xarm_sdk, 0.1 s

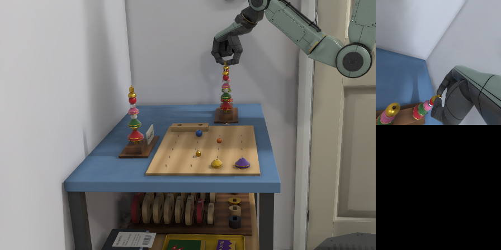R 553 -129 932, 6 -4 -100, 86 -50 7, 1, tips 22 41 129, 24 68 131, 8 53 81, -13 50 72. Base. Camera 276 1308 1155, 27 -92 -29, -96 -27 -4
arm.set_servo_cartesian([553.4, -128.9, 931.6, 175.7, 0.0, 59.8])
arm.set_gripper_position(7)
arm.move_thumb(22.5, 40.6, 129.1)
arm.move_index(24.4, 68.1, 131.5)
arm.move_middle(7.9, 53.2, 81.0)
arm.move_ring(-13.4, 50.0, 71.9)
base.move(0.0, 0.0, 0.0)

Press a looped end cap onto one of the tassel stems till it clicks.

arm.set_servo_cartesian([553.5, -128.9, 928.7, 175.7, 0.0, 59.8])
arm.set_gripper_position(0)
arm.move_middle(7.9, 53.2, 81.6)
arm.move_ring(-13.4, 50.0, 72.4)
base.move(0.1, 0.0, 0.0)
